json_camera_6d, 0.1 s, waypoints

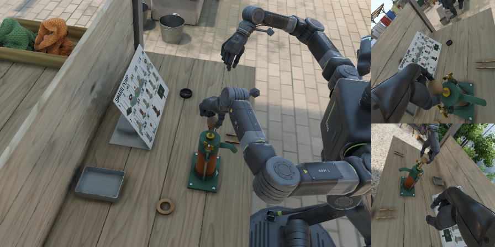R 193 -237 1514, -11 75 66, -65 44 -62, 10, tips 15 29 124, 15 64 126, 7 44 74, -9 40 66, -21 39 59. L 100 -10 1323, -7 71 70, 49 64 -59, 23, tips 16 -21 124, 16 -73 125, 6 -45 62, -10 -42 56, -22 -41 51. Base. Camera 2000, 6 -70 -71
{"right": {"position": [0.193, -0.237, 1.514], "rotation": [0.751, 0.496, -0.436, -0.651, 0.443, -0.616], "gripper": 0.010, "thumb": [0.015, 0.029, 0.124], "index": [0.015, 0.064, 0.126], "middle": [0.007, 0.044, 0.074], "ring": [-0.009, 0.040, 0.066], "little": [-0.021, 0.039, 0.059]}, "left": {"position": [0.100, -0.010, 1.323], "rotation": [0.867, -0.309, 0.391, 0.494, 0.635, -0.594], "gripper": 0.023, "thumb": [0.016, -0.021, 0.124], "index": [0.016, -0.073, 0.125], "middle": [0.006, -0.045, 0.062], "ring": [-0.010, -0.042, 0.056], "little": [-0.022, -0.041, 0.051]}, "base": [0.000, 0.000, 0.000]}

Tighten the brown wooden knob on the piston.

{"right": {"position": [0.193, -0.237, 1.515], "rotation": [0.752, 0.497, -0.432, -0.649, 0.444, -0.618], "gripper": 0.010, "thumb": [0.015, 0.030, 0.125], "index": [0.014, 0.064, 0.126], "middle": [0.007, 0.044, 0.074], "ring": [-0.010, 0.040, 0.066], "little": [-0.021, 0.039, 0.059]}, "left": {"position": [0.098, -0.009, 1.323], "rotation": [0.997, 0.075, 0.005, -0.050, 0.708, -0.704], "gripper": 0.008, "thumb": [0.017, -0.045, 0.118], "index": [0.018, -0.050, 0.119], "middle": [0.006, -0.045, 0.062], "ring": [-0.010, -0.043, 0.056], "little": [-0.022, -0.042, 0.051]}, "base": [0.000, 0.000, 0.000]}
